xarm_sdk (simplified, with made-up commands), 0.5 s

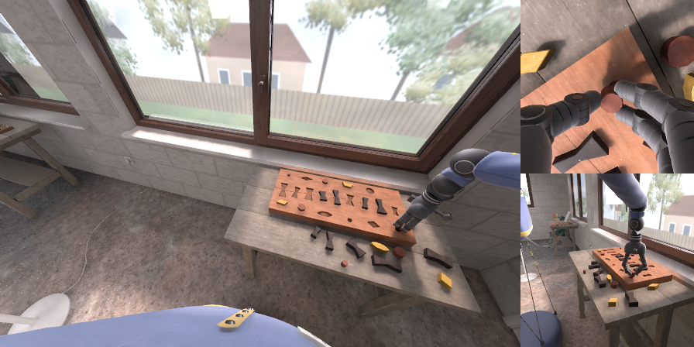R 697 -478 78, 1 0 -100, -82 58 -1, 14, tips 0 -18 176, 15 17 177, -15 20 178. Base. Camera 133 16 788, 68 21 -71, 29 -96 -1
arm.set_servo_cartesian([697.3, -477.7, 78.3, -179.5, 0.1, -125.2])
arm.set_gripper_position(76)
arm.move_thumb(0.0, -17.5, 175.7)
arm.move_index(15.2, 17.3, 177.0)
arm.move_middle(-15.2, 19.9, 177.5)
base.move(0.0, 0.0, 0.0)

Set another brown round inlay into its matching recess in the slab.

arm.set_servo_cartesian([690.7, -473.8, 77.5, -180.1, 0.2, -125.3])
arm.set_gripper_position(0)
arm.move_thumb(0.0, -9.6, 173.1)
arm.move_index(15.2, 12.9, 175.6)
arm.move_middle(-15.2, 11.5, 175.0)
